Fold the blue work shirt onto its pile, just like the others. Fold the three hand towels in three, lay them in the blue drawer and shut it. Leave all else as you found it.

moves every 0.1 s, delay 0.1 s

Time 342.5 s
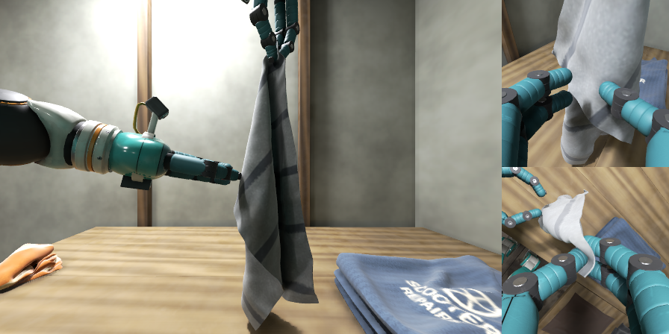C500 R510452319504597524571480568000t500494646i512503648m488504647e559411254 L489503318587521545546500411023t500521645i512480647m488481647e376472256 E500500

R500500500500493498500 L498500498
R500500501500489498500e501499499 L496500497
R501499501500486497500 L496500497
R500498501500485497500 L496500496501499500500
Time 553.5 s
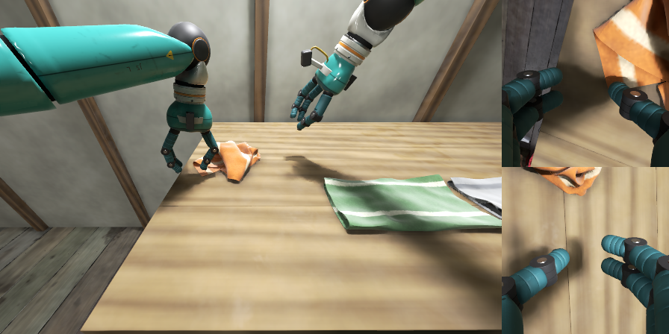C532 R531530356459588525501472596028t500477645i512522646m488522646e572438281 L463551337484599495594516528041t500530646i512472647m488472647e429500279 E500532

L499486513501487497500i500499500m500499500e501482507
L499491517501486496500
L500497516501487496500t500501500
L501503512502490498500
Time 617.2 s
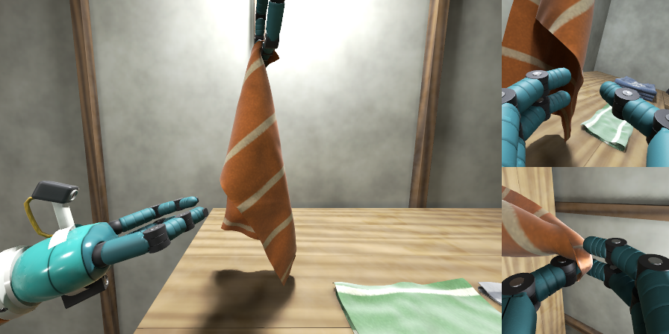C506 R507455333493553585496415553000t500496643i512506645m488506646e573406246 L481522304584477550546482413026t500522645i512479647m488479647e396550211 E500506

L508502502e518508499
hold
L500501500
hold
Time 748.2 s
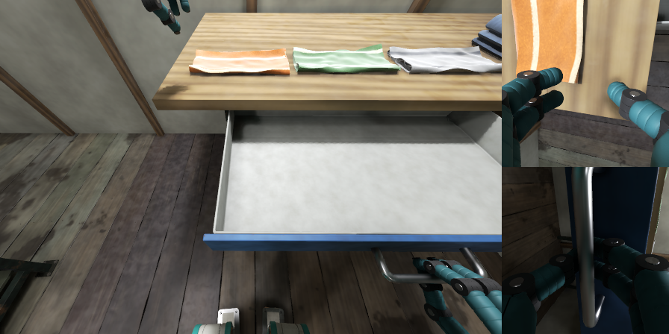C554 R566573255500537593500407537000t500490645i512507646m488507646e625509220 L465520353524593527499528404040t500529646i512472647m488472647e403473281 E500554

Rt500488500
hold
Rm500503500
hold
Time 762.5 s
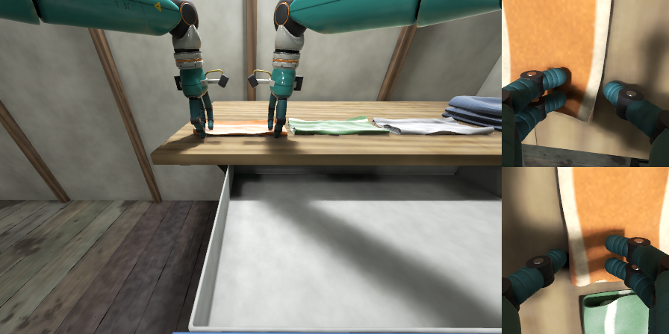C530 R517535364495599511500489599034t500474645i512525647m488525647e566476299 L467535364505599510499510401033t500525646i512475646m488475646e421476298 E500530

R500504500498500500500 L500504501497500500500
R500504500497500500500 L501504501498500500500
R500504501497500500500 L500504500498500500500
R500504500497500500500 L500504500498500500500t500504500
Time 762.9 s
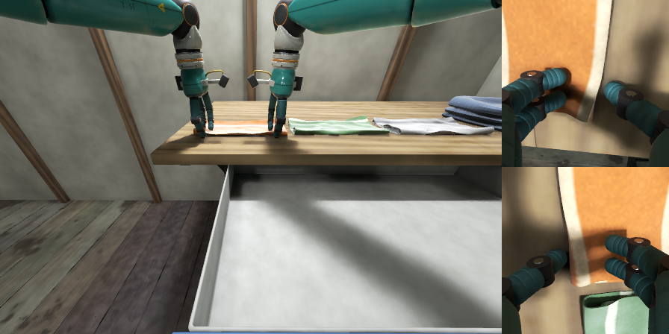C530 R517535364495600508500492600033t500475645i512525647m488525647e564476299 L467535365505600507499507400033t500526646i512475646m488475646e424476298 E500530

R500504500t500496502 L500504500498500500500
Lt500504501
Rt500501500i500498499m500498499 Lt500499500m500501500
R500504500t500506499i500494499m500495499 L500504501t500493498i500504499m500504499
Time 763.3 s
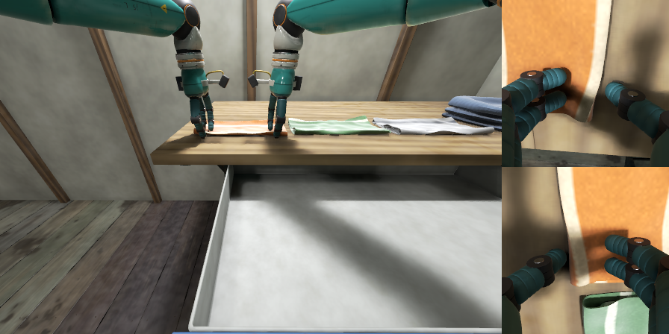C530 R517535364495600506500494600033t500474646i512525647m488525647e562475299 L468535365505600505499505400034t500527645i512475646m488475646e425476299 E500530

R500504501t500510497i500491498m500492498 Lt500489497i500507498m500508498
Rt500514495i500489497m500489497 L500503502t500485496i500510498m500510498
R500503503t500512496i500491498m500490498 L500503502t500491498i500507499
Rt500510497i500492498m500491498 Lt500491498i500508499m500508499
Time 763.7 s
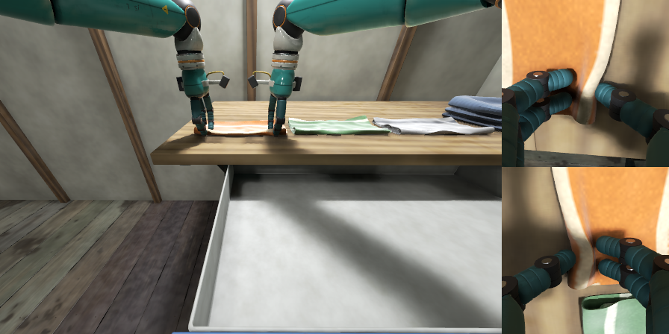C530 R517535365495600506500494600014t500485642i512516644m488518644e562475299 L468535365505600505499505400015t500515642i512483644m488482644e426476298 E500530

R500502501i500494499m500493499 L499502501t500493498i500507499m500508499
R500503502t500505499i500495499m500494499 L499503502t500493498i500506499m500507499
Rt500504499i500496499m500494499 Li500506499m500507499
R500503501t500503500i500497500m500495500 L499504501500500500500t500494499
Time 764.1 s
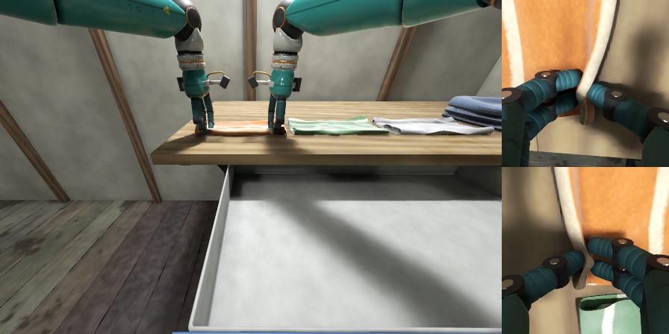C530 R517536366495600506500494600002t500491641i512510643m488511643e561475299 L468536366505600505499505400006t500510641i512488644m488487644e427476299 E500530

R500504501501500500500t500505499i500496499m500495499 L499504502501500500500i500506498m500507498
R500504502i500496499m500494499 Lt500493498
R500504502501500500500t500506498i500495499m500494499 L499504502501500500500i500506498m500507498
Rm500494499 Lt500492497
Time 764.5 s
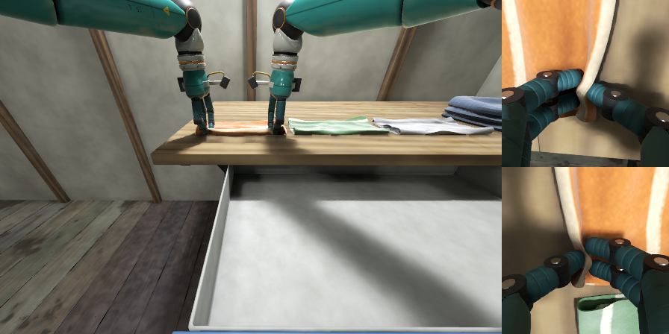C530 R517536366495600507500493600000t500491642i512508643m488510644e561476299 L468536366505600506499506400004t500509642i512489645m488488644e427476299 E500530

R500504502501500500500t500507498 L498504502501500500500i500507498
Ri500495498m500494498 L498504503m500507498
R500504502501500500500t500508497 L498504503501499500500
Rm500493498
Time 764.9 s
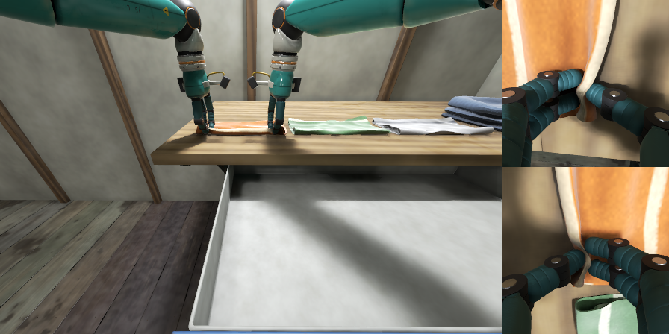C530 R517536367495599509500491600000t500491642i512507644m488509644e561476299 L468536367505600508499508400003t500509642i512489645m488489644e426476299 E500530

R501504502501500500500i500494498 L498505502501500501500
R501504503 Li500507497
Rt500508497 L498504502m500507498
L498504502500500500500
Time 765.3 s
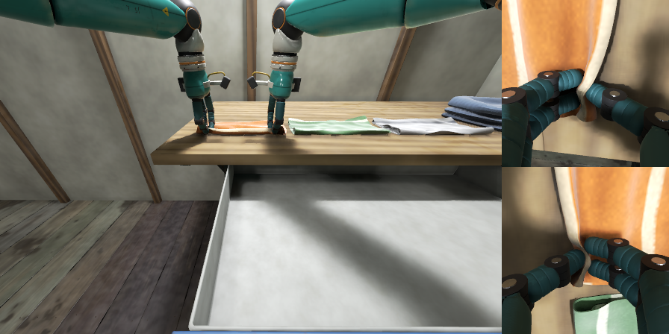C530 R517536367495599511500489599000t500491642i512507644m488509644e562476299 L468536367505599510499510400003t500509642i512489645m488489644e426476299 E500530

hold
hold
L498505501
R501503501
Lt500492497
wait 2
R502496501501500500500t500509497 L498497501501499500500
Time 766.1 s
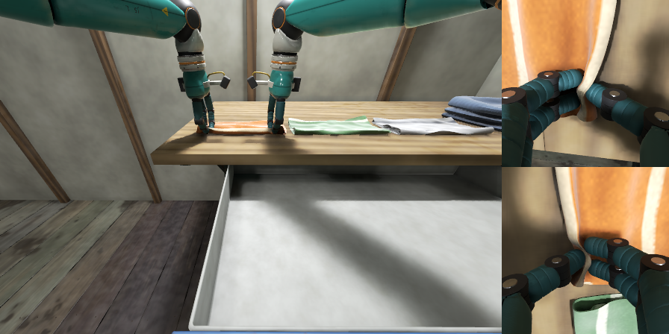C530 R517535367495599511500489599000t500492643i512507644m488509644e562476299 L468536367505599510499510401002t500509642i512489645m488489645e425476299 E500530

R502486500502500501500 L497487501502499500500
R502475500503500501500i500494498m500492497 L498476500503500500500i500508497m500508497
R502467499504501500500m500491497 L500467498504500500500t500494498
R501465498504501500500t500509496i500493498 L500465497505500500500
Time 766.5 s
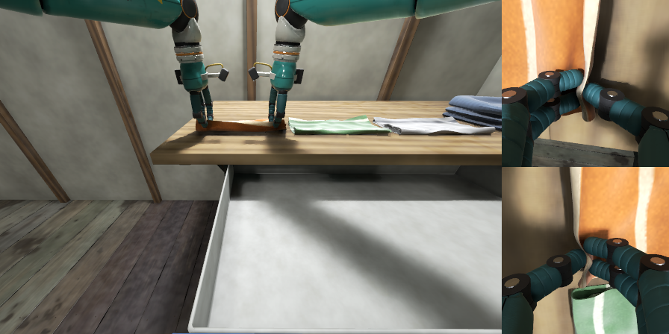C530 R518529367494599513500487599000t500493643i512507644m488510645e566473299 L468530367505599513500513401000t500506641i512490645m488489645e422473298 E500530

R501465497504500500500m500490497 L500465497504500500500
R503465495504500500500 L502465495504500500500t500493497m500508497
R506465492504500500500i500493497m500490496 L505465492504500500500
R507469489504500500500t500510496e519484497 L506469490504500500500i500508497
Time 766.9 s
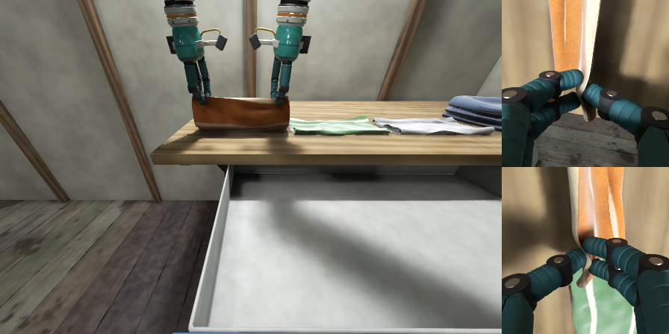C530 R518514366495598520501480598000t500492643i512506645m488509646e571467299 L468514366505598520500520402000t500506642i512490645m488490645e417466297 E500530

R509475486503500500500 L508474487503500500500
R513481482502500500500i500492497m500490496 L512480482502500500500m500509497
R516484478501500500500t500510495 L516485478501500500500
R520487474501500500500 L520488474501500500500
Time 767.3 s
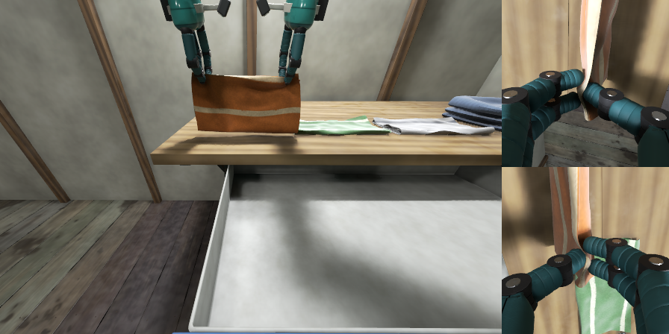C530 R522502360495596526501474597000t500493644i512507645m488509646e581462297 L472502360505597525499525403000t500506642i512490645m488490645e415461297 E500530

R523490471m500489496 L522490471501500500500
R523494471501500500500 L523493471501500500500
R523498471t500511495 L522497471501500500500
R523503471500500500500 L523502470
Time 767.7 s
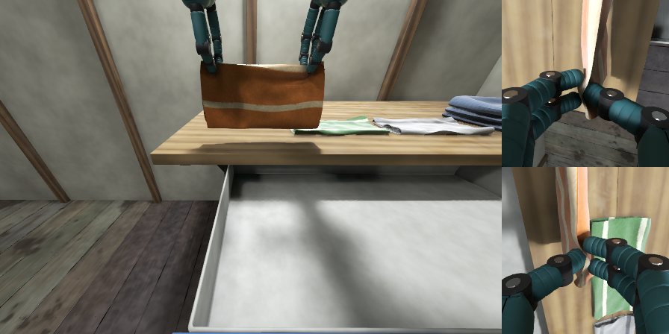C530 R532497347495596528501472596000t500493644i512506645m488509646e595461291 L481497348505596528500528404000t500506642i512491645m488490645e415459297 E500530

R524506470501500500500 L523506469501500500500
R524510470m500489495e531500477 L523510470t500492497
R523513471501500499500e529499477 L523513472501500500500e512510504
R519515476 L519515478
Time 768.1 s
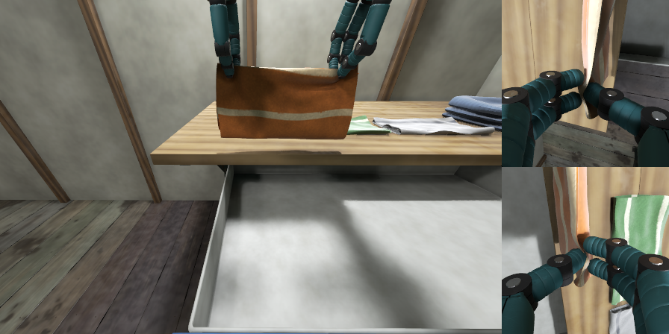C530 R542499334495595530501470595000t500493644i512507645m488509646e609462282 L491500334505595530500530405000t500506642i512491645m488490645e418460298 E500530

R515518482500500500500 L514518482500500500500i500509497
R510519489 L511519488501500500500m500510497
R508527492 L508526491
R506533494 L506532494i500509496m500510496
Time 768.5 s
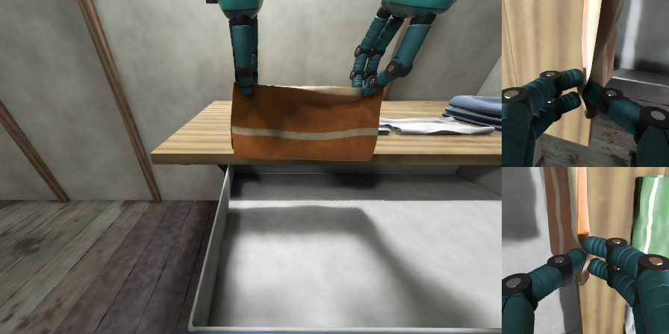C530 R549506326495595531501469595000t500493644i512507645m488509646e617463274 L498507326505595531500531405000t500506642i512491646m488490646e423464299 E500530

R505535496 L505535496t500491496m500510496
R503530498 L503531498i500509496
R501521498 L501522499
R500511499 L500511499
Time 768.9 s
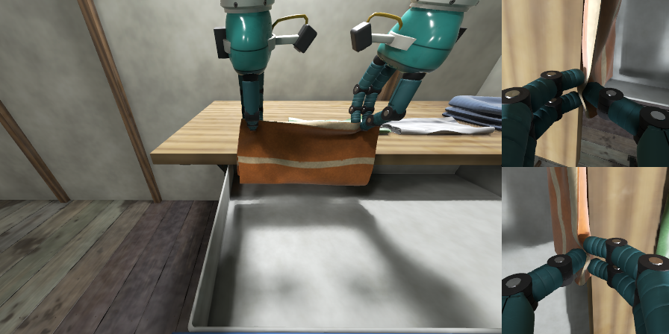C530 R551520324495595531501469595000t500493644i512507645m488509646e620469271 L501521324505595531500531405000t500507643i512491646m488490646e424472299 E500530

hold
hold
hold
hold
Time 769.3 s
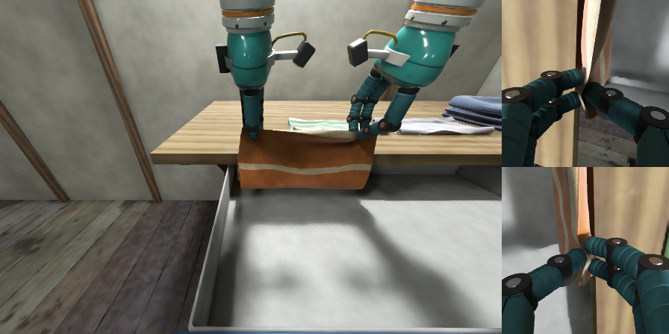C530 R551523324495595531501469595000t500493644i512507645m488509646e620471271 L501523324505595531500531405000t500506643i512491646m488490646e424474298 E500530

hold
L499500500
R500499500
hold
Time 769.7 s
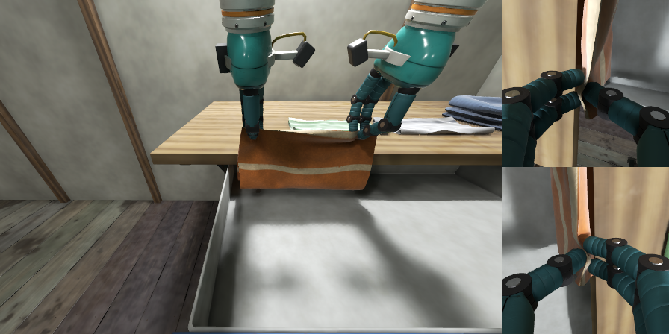C530 R551523324495595531501469595000t500493644i512507645m488509646e620471271 L501523324505595531500531405000t500506643i512491646m488490646e424474298 E500530

hold
hold
hold
R501505498 L500504498
